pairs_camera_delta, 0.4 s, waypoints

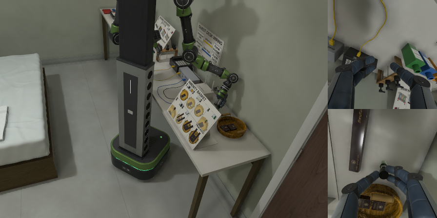R 411 -21 1911, -8 78 62, 79 -33 52, 13, tips 0 -14 145, 12 15 146, -12 15 146. L -70 -511 2309, 22 54 81, -77 -42 48, 34, tips 0 26 145, 12 -25 146, -12 -25 147. Base. Camera 1208, 8 -78 -62

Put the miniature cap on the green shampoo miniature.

R: position x=-3 y=+16 z=+15 grip=-13 thumb thumb_x=+0 thumb_y=+4 thumb_z=-2 index index_x=+0 index_y=-3 index_z=-1 middle middle_x=+0 middle_y=-4 middle_z=-1 | L: position x=+0 y=+0 z=+0 rotation rx=+0.0 ry=+0.0 rz=+0.0 grip=+1 thumb thumb_x=+0 thumb_y=+1 thumb_z=+0 index index_x=+0 index_y=+0 index_z=+0 middle middle_x=+0 middle_y=+0 middle_z=+0 | base forward=+0 left=+0 turn_left=+0.0
